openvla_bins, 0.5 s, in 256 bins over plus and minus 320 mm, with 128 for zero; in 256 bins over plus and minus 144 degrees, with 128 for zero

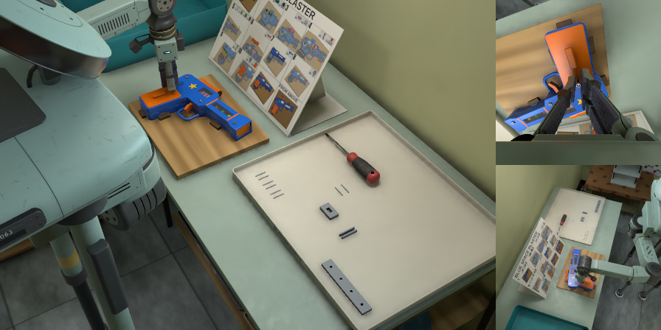R -202 -215 1515, 3 71 71, -25 -68 69, 8. Base. Camera 1004, -3 -71 -71

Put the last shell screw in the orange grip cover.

128 128 128 128 128 128 1 128 128 128
